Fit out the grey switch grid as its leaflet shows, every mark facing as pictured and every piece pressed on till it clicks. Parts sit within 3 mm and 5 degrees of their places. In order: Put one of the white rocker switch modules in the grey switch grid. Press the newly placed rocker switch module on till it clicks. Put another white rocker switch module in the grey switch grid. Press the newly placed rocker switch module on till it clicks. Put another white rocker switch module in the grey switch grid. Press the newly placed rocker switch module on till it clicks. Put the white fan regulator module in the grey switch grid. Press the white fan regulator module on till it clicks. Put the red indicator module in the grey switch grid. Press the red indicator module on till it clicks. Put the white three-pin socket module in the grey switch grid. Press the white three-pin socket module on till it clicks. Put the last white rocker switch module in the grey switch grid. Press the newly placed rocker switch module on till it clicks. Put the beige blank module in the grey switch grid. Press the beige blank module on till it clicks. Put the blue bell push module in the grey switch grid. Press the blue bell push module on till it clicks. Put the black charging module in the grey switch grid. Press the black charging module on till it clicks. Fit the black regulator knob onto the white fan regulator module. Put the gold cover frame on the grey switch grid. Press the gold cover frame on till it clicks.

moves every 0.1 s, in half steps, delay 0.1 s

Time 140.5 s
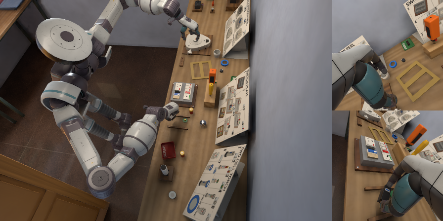C558 R469810430504600503570495571023t522528653i523587654m509555579e397734309 L506767557500600500402500518041t521484653i521399654m509446592e387726629

R501446504
R503418520
R501406541500504502500
R506424568499524502500e559490541
R509454590498546500500e588514567
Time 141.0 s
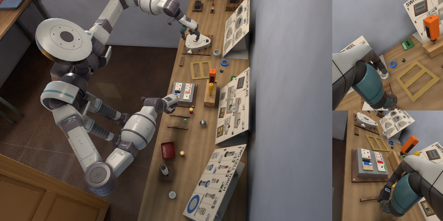C558 R469791438503600503575495566023t521528653i523587654m509555579e403726313 L505767557500600500402500518041t521484653i521399654m509446592e387726629

R513486600500560500500e610522597
R518506601500566498500e616520614
R517524597500568498500e614530633
R516526593500568498500e607530645
R514534593500566498500e598516653
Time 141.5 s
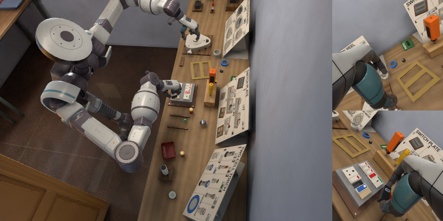C558 R473792463504600502599496513023t521528653i523587654m509555579e432733343 L506767557500600500402500518041t521484653i521399654m509446592e387725629

R514536593498560499500e585510659
R513536579497544497500e559520634
R508542558498526499500e534530593
R505540530498512499500
R500532508
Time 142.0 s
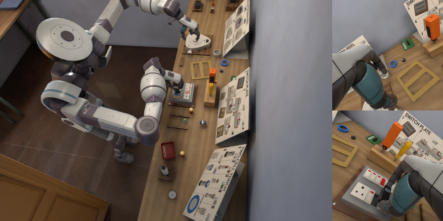C558 R476803481504600499598496479023t521528653i523587654m509555579e445739371 L506767557500600500402500518041t521484653i521399654m509446592e387726629

R498520499
R500514498
hold
R500502500
hold
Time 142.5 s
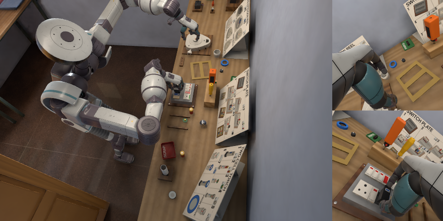C558 R476805480505600499598495479023t521528653i523587654m509555579e445741372 L506767557500600500402500518041t521484653i521399654m509446592e387726629

hold
R502510501
R502520501
R502522501
R500514500
R500506500
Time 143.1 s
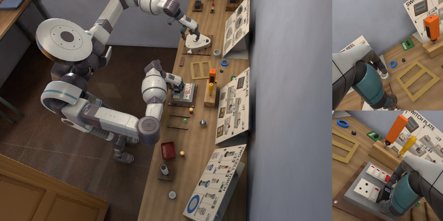C558 R477809481505600499598495479023t521528653i523587654m509555579e445743372 L506767557500600500402500518041t521484653i521399654m509446592e387726629

hold
hold
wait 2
R500502500
R500504500
R500506500e500496500
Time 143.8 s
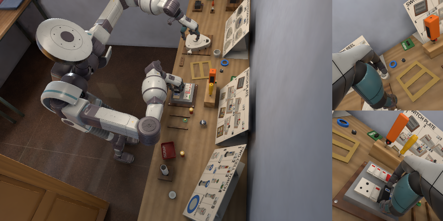C558 R477810481505600499598495479023t521528653i523587654m509555579e445744372 L506767557500600500402500518041t521484653i521399654m509446592e387726629

R502512500
R502514500
R500512500
R500504500
hold
hold
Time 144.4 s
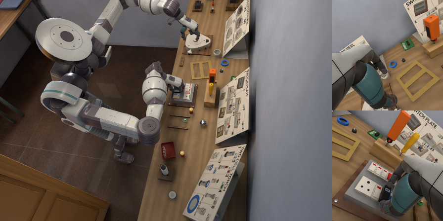C558 R477812481505600499598495479023t521527653i523587654m509555579e445744372 L506767557500600500402500518041t521484653i521399654m509446592e387726629

R500506500
R500510500t502517496i502484496
Rt501506499i501495499
Rt500499500i500501500
hold
Rt500499500
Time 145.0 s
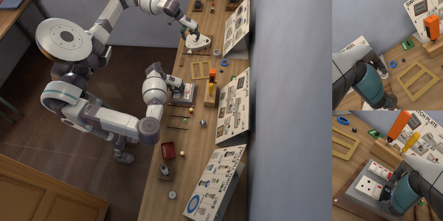C558 R477813481505600499598495479026t521526653i522589654m509555579e445745372 L506767557500600500402500518041t521484653i521399654m509446592e387726629

Rt500499500i500501500
Rt500497500i500503500
Rt500495500i499506500m500499504
Rm500500507
Rt500498500m500501509
R500496500m500500508
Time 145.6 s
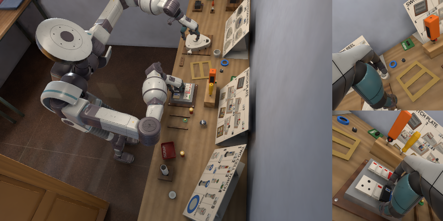C558 R477813481505600499598495479033t521521653i522594654m509555584e445745372 L506767557500600500402500518041t521484653i521399654m509446592e387726629

R500476500m500500506
R498456499500500502500m500499505e502474493
R484464502502498510500e500480492
R468486504505500519500e498498492
R460500505504500526500
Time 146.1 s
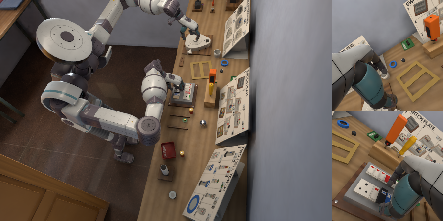C558 R473807481498600501598502479033t521521653i522595654m509554592e445742371 L506767557500600500402500518041t521484653i521399654m509446592e387726629

R463502507504500526500
R477510508504500518500
R491520504
R500526500
R500526500
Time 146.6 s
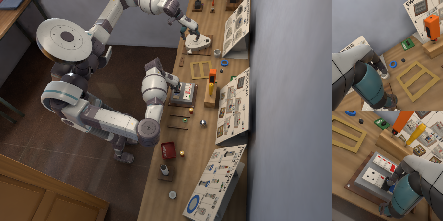C558 R467809482486599504597515479033t521521653i521595654m509554593e444746370 L506767557500600500402500518041t521484653i521399654m509446592e387726629

R498528500
R498530500
Ri500500501
R498522500
hold
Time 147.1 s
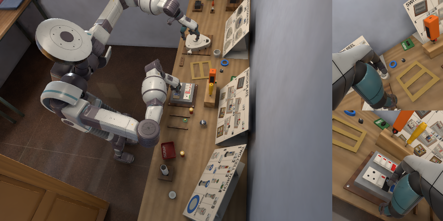C558 R468811482488599504597512479032t521521653i522594654m509554593e444747370 L505767557500600500402500518041t521484653i521399654m509446592e387726629

hold
R498504500e500494502 L532518486500494500500t500497500i500502500
R498482500t500498500i500505501e502482500 L561536471500486500500t500494500i501506500
R504452493499496504500t500495500i500507500e501468487 L583552460500478500500i501509500
R507426480500492502500i500505500e496454474 L592558455500472500500t500496500i500505500
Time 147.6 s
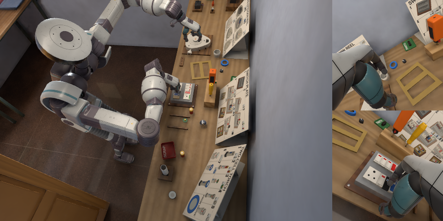C558 R468806482486599503597514480036t521519653i521598655m509554593e444743370 L516774552500600500400500509034t521480653i521405654m509446592e397721625

R509412453500484498500e484444440 L596560454500466500500t500497500i500504500
R513412425499476496500e466442409 L601558451501464498500t500497500i500504500
R516426404501472494500e448452387 L602562447501464498500t500497500
R520438394500470492500e434462378 L604564444501464498500t500496500
R521450388501468494500e420474371 L599574450501464498500t500496500i500503500e610510410
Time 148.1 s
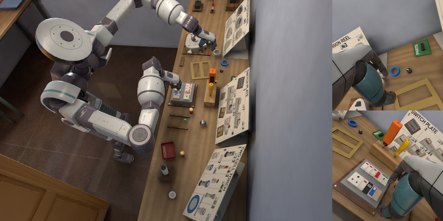C558 R471786462491600500600509502041t521516653i521601655m509554593e434730346 L542790539498600499403498477027t521475653i522410654m509446592e428713606

R522448386501468494500e411476377 L593576457501466496500t501500500i500499500e602522412
R518452387502470493500e405486385 L575582468501472498500t500499500i500501500e579528419
R520450393502470493500e404488398 L556574476503478497500t501491499i501508499m500500498e560526432
R518456405502474493500e410488417 L531566484501486498500t500499500i500500501m500500501e543526455
R519462417503480495500e423490434 L514556490501492496500t500497500i500502500m499500500
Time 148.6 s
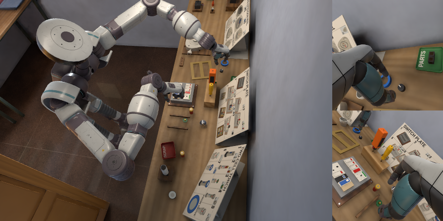C558 R476774436498600499596503527041t521516653i521601655m509554593e410725318 L559808531499600500410499457019t522470653i523415654m509446592e448719586

R513470433501484498500 L501536498501496498500t499505501i499496501m500500501
R508476447501488498500 L500512500
R503486470
Lt500501500i500499500
R500500500
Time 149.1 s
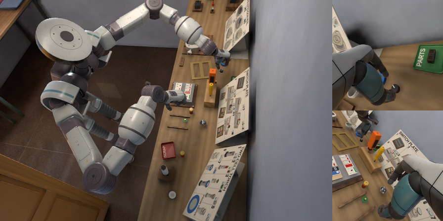C558 R479767422500600500593500538041t521516653i521601655m509554593e399725310 L560813530500600500411500455024t521473654i522411655m509446592e449720585

hold
hold
R500500500
hold
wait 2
L499530502t500497500i500503500
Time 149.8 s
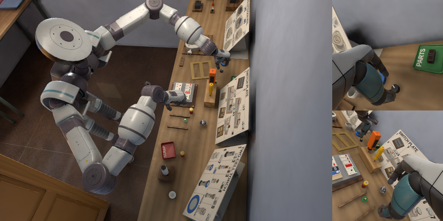C558 R479767422500600500593500537041t521516653i521601655m509554593e399725310 L560813530500600500411500455024t521473653i522411655m509446592e449720585

L497558505500498500500t501494499i501506499m500500499
L499566506t500498500i500502500m500500501
L501550504
L500528502e503506495
hold
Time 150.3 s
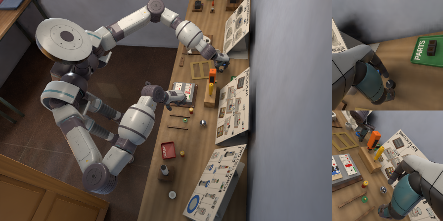C558 R479768422500600500593500537041t521516653i521601655m509554593e400725310 L560826531500600500411500454020t522470653i522414655m509446593e450726583

hold
L500502500t500498500i500502500
Lt500495500i501506500
Lt500492500i501509500
Lt500489500
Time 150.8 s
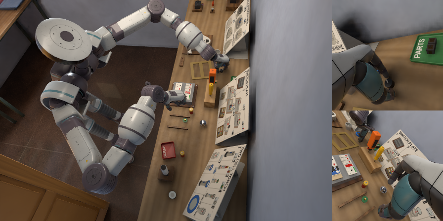C558 R479767422500600500593500537041t521516653i521601655m509554593e400725310 L560826532500600500411500454016t522468653i523416655m509446593e450726583

Lt500496500i501506500
Lt500500499i501502500
Lt501493497i502511497m500500498
Lt502483495i503519494m500501496
L500500498t502477493i503524492
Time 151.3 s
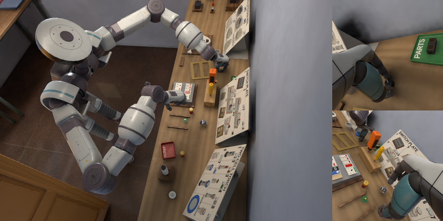C558 R479767422500600500593500537041t521516653i521601655m509554593e399725310 L560826532500600500411500454008t522463653i524422655m509446592e450726583

L498486500m500500496
L499470502t503477493i504522492m500500496
L500450502m500500496
L500442500m500500496
L500460500m500500496
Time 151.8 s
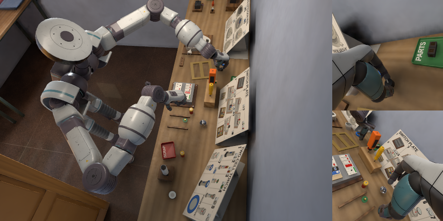C558 R479767422500600500593500537041t521516653i521601655m509554593e399725310 L560817532500600500411500454007t521462653i524423655m509446585e449723585

L500486500
Lm500500496
hold
hold
Lm500499498
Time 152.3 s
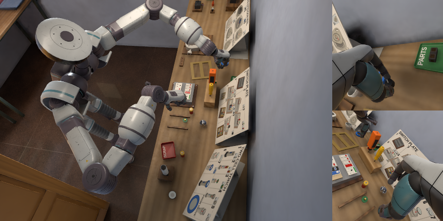C558 R479768422500600500593500537041t521516653i521601655m509554593e400725310 L560815532500600500411500454007t521462653i524423655m509446580e448722586

L496482499e497484503
L489450496e490474511
L468430485500506500500e475468526
L434434466500516500500e464472539
L403454453500524500500t505477492m500499500e456476548
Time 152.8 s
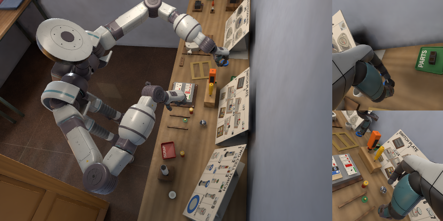C558 R479767422500600500593500537041t521516653i521601655m509554593e400724310 L553803528501600500409501459007t521462653i524423655m509445579e444716591

L383476448500530502500e451488553
L376490447500532502500e449500553
L379500449500534502500e452506548
L387502447500536502500e460504538
L391504440500536502500e470504528
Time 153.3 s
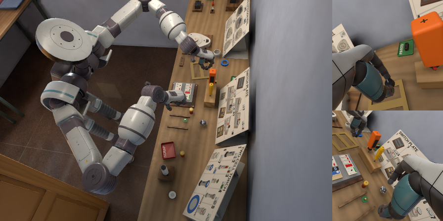C558 R479767422500600500593500537041t521516653i521601655m509554593e399724310 L524799516502600501401502483008t522462653i524423655m509444579e431715604

L398504428500536502500e485504514
L405504414500536502500e502500500
L421502400500534502500e523492476
L436500388500534502500e545484456
L456500385500530502500e558486443
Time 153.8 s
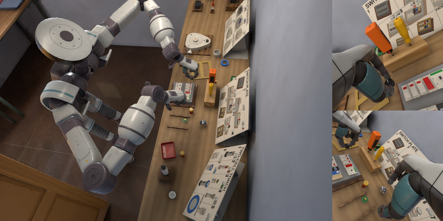C558 R479768422500600500593500537041t521516653i521601655m509554593e400725310 L498800491503600502402502519008t522462653i524423655m509444579e434714601

L472504390500524502500e563490436
L483516410499518502500e557496439
L487532437499512502500
L492534467
L497530486
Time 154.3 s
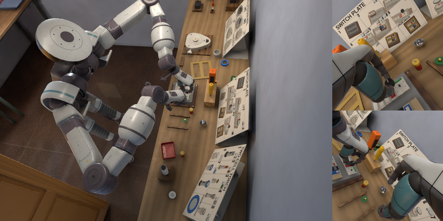C558 R479768422500600500593500537041t521516653i521601655m509554593e400725310 L493804471502600503405501533008t522462653i524423655m509444579e447714587

L500522498
L500514500
L500508500
hold
hold
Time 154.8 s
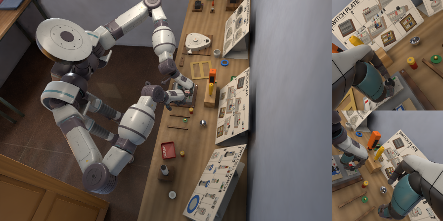C558 R479767422500600500593500537041t521516653i521601655m509554593e400725310 L493808470502600502405501532008t522462653i524423655m509444579e447717586

L500500502t505478493
hold
hold
L500504500500506498500
L498506500500512498500
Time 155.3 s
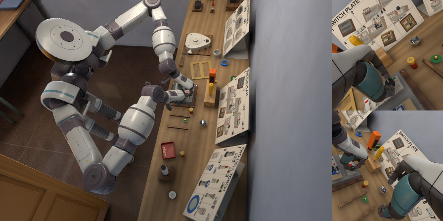C558 R479767422500600500593500537041t521516653i521601655m509554593e400725310 L493808470502600502406501533008t524462653i524423655m509444579e447717587

L498508500
hold
L500504498
hold
L500502500
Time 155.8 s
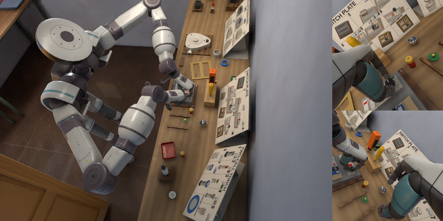C558 R479767422500600500593500537041t521516653i521601655m509554593e400725310 L493810470503600501407502537008t524462653i524423655m509444579e447718587

L502502501e501492498
Re500496500 L500500502e500492498
L499498502
L496498501t502478493
L496504499
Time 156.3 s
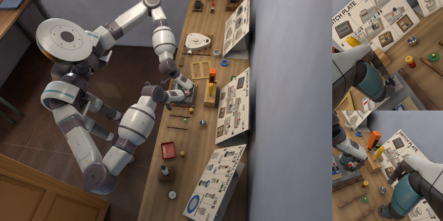C558 R479768422500600500593500537041t521516653i521601655m509554593e400724310 L493810470503600501407502537008t524462653i524423655m509444579e447717587

L500502498
L501504498
L502504500
hold
hold
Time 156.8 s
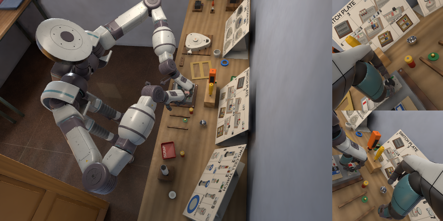C558 R479768422500600500593500537041t521516653i521601655m509554593e399724310 L493810470503600501407502537008t523462653i524423655m509444579e447717587

L500500500
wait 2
L500506500
L499510502
L500514502
L500512500
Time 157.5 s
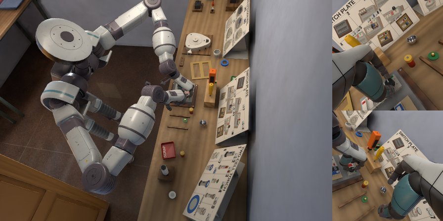C558 R479767422500600500593500537041t521516653i521601655m509554593e399724310 L493811470503600501407502537008t523462653i524423655m509444579e447718587

L498506500
L498502500500500502500t502483496i502517495
Lt501495499i501506499
Lt500501500i500501500
Li500500499
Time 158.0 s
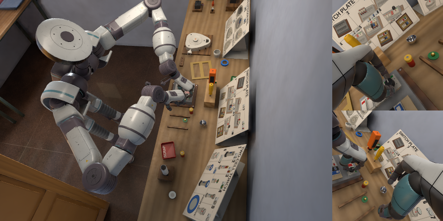C558 R479768422500600500593500537041t521516653i521601655m509554593e400724310 L493812470502600501407502537009t523462653i524422655m509444579e447718587

Lt500501500i500500499
Lt500501500i500500499
Lt500503500i500498500
Lt500508500i499493500m500501504
Lt500506500i499492500m500500507
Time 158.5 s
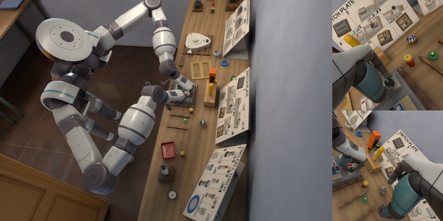C558 R479767422500600500593500537041t521516653i521601655m509554593e399724310 L493812470502600501407501537015t523466653i524418654m509444579e447718587

Lt499504500i499494500m500500507
L502498500i499499500m500500508
L502490500m500501506
L501484498m500501506
L500486498m499500503
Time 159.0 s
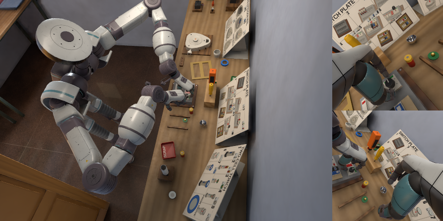C558 R479767422500600500593500537041t521516653i521601655m509554593e399724310 L493810470502600501407501537020t522470653i522413654m509446591e447718587

hold
Lm500500501
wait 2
Lt499504501i499494501
Lt499517503i499480503
Lt500528502i499470501
Lt500537498i500465497
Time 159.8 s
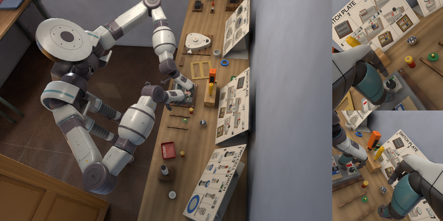C558 R479767422500600500593500537041t521516653i521601655m509554593e399724310 L493809470502600501407501537045t521486656i521395657m509446593e447717587

Lt501527496
Lt500517497
Lt500506498i500496499
hold
L500498500t500495502i500502501
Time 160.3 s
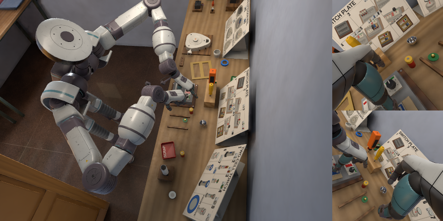C558 R479767422500600500593500537041t521516653i521601655m509554593e399724310 L493809470502600501407501537085t521514651i521371653m509446593e447717587

L500480500t500491502i500505502
L501462506t500489501i500508501e491474506
L512456532500498500500t500489500i500510501
L528462565500494500500i500509500
L544474598500488500500t500496499i500506499e441498563
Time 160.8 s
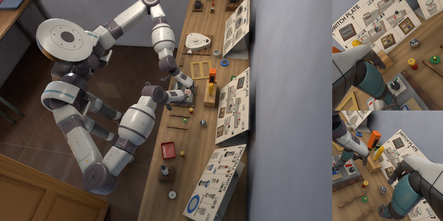C558 R479767422500600500593500537041t521516653i521601655m509554593e400725310 L496801476503600502407502536062t521498655i522385656m509446593e441714593

Re498494499 L555486618499484502500t500498498i500506499e435502565
L558494624499480502500t500495499i500508499e434506561
L554498623499478502500t500491500i500510496e439514554
L554496621500476500500t500491499i500510491e442514549
L552502625500476500500t501490493i502510486e446514542
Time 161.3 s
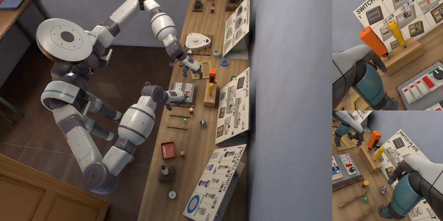C558 R479768422500600500593500537041t521516653i521601655m509554593e399724310 L509799505501600500402501520050t521492653i522397653m509446593e424716609

L551522626500478500500t502489484i503509484e453520536
L551536619500480500500t503490481i503509489e465520525
L544558597500482500500t501493487i501503495e480520513
L533572568500484500500t500494494i500503499e499522502
L517574537502490500500i500502500e509518496
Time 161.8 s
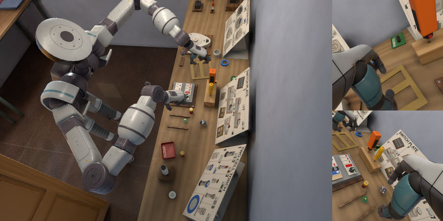C558 R479767422500600500593500537041t521516653i521601655m509554593e399724310 L522808535500600499400500502028t524476634i525410635m509446593e417721614

L506566515501494498500
L500540502
hold
Lt500498499i500502499m500500499
Lt500499500i500501500m499500500
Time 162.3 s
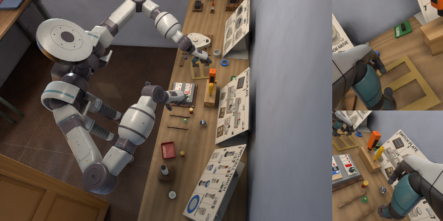C558 R479767422500600500593500537041t521516653i521601655m509554593e400724310 L523819538501600500400501498023t524473633i525412635m509446593e419723614

L500506500i500501500
L500528502
L500550502500500502500t500499500i500501500
L500554502i500500501
L502540501i500499500m501500500e514504490
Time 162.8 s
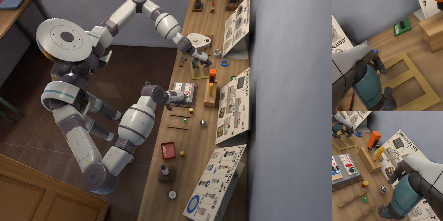C558 R479767422500600500593500537041t521516653i521601655m509554593e400724310 L523826538500600500400500498021t524472633i525413635m508446593e421726612

L502522500i500499500e509500494
hold
L498502500
Lt500499500i500502500
Lt500495500i500505500
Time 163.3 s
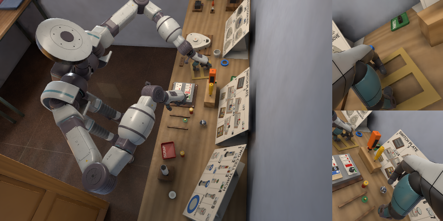C558 R479768422500600500593500537041t521516653i521601655m509554593e399724310 L523830539500600500400500498021t524471633i525413635m509446593e422726611

Lt500492500i501508500
Lt500489500i501510500
Li501510500
Lt500494500i500505500
Lt501504498i501502498
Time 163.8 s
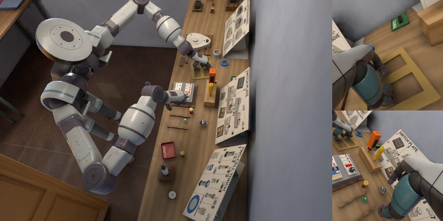C558 R479767422500600500593500537041t521516653i521601655m509554593e399724310 L523830539500600500400500498008t524462634i526422637m509446593e422726611

Lt501501497i501506496m500500497
Lt501496496i502509495m500501496
Lt501493497
R500500500 L500496500t501490497i502509497m500500496
L500486500t501490496i502510496m500500496
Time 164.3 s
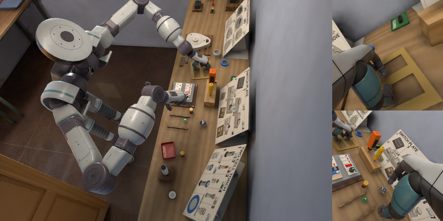C558 R479767422500600500593500537041t521516653i521601655m509554593e399724310 L523830539500600500400500498009t525464633i527424635m509447589e422726611

L500470498i501511496m500500496
L501450498t501489496m500500496
L502438500
L502456500i502511495m500500496
L500484500
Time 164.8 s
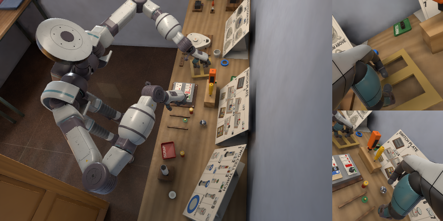C558 R479767422500600500593500537041t521516653i521601655m509554593e400724310 L523819538500600500400500498009t525465634i526424636m509446583e419724613

Lm500499497
hold
hold
Lm500499499
L498480499e498492500
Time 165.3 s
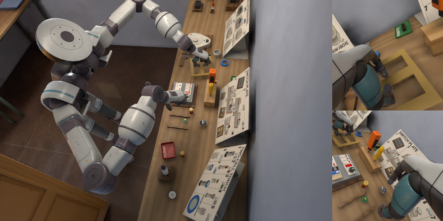C558 R479768422500600500593500537041t521516653i521601655m509554593e399724310 L524819538500600500400500498009t525465634i526424636m509445579e419724613

L493446498e487482507
L475422483500502500500e477482514
L447416459498506500500e472486519
L423432434498510500500e473492515
L407462419498512500500e481496509
